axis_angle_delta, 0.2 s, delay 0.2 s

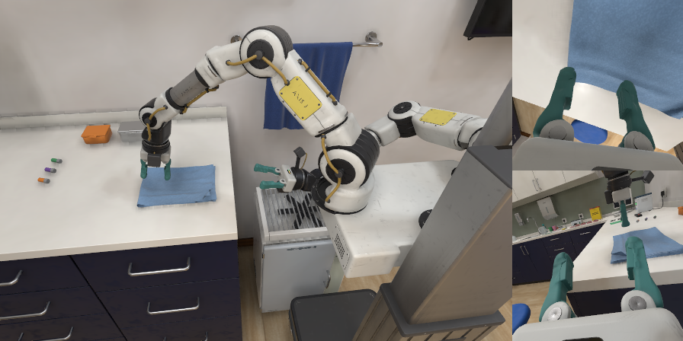R 219 340 975, -10 96 28, 99 10 1, 60. L 261 637 976, 0 21 -98, 1 -98 -21, 47. Camera -406 436 1523, 76 -10 -64, -12 -99 1

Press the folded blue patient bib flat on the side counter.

right position: 0.0 0.0 0.0; rotation: -0.93 -0.07 -0.37 0.1
left position: -4.2 -9.6 -0.6; rotation: -1.00 0.03 0.00 9.5; gripper: 6.0
